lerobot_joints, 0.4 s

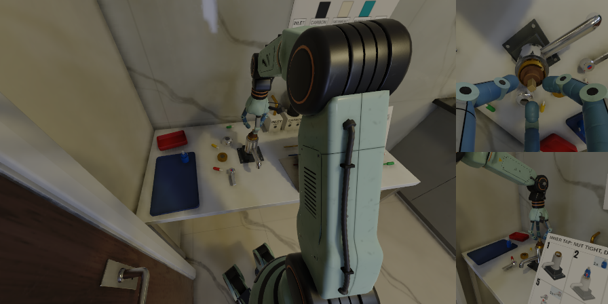R joints 26 18 88 5 64 -119, 455 -213 179, 1 0 -100, -2 100 0, 32, tips 0 -26 146, 20 11 145, -20 11 145. Torso joints 205. Base. Camera 44 169 632, 57 -35 -74, -52 -85 0
{"j1.pos": 25.6, "j2.pos": 17.7, "j3.pos": 88.3, "j4.pos": 5.4, "j5.pos": 64.0, "j6.pos": -118.6, "grip.pos": 22, "thumb_x.pos": 0.0, "thumb_y.pos": -26.4, "thumb_z.pos": 145.7, "index_x.pos": 19.6, "index_y.pos": 11.2, "index_z.pos": 144.9, "middle_x.pos": -19.8, "middle_y.pos": 11.4, "middle_z.pos": 144.9, "t1.pos": 205.0, "forward.pos": 0.0, "left.pos": 0.0, "turn_left.pos": 0.0}

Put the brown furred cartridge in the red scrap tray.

{"j1.pos": 25.3, "j2.pos": 19.5, "j3.pos": 90.0, "j4.pos": 5.0, "j5.pos": 61.1, "j6.pos": -118.4, "grip.pos": 19, "thumb_x.pos": 0.0, "thumb_y.pos": -19.7, "thumb_z.pos": 147.0, "index_x.pos": 16.8, "index_y.pos": 9.7, "index_z.pos": 146.7, "middle_x.pos": -16.6, "middle_y.pos": 9.6, "middle_z.pos": 146.9, "t1.pos": 205.0, "forward.pos": 0.0, "left.pos": -0.1, "turn_left.pos": 0.0}
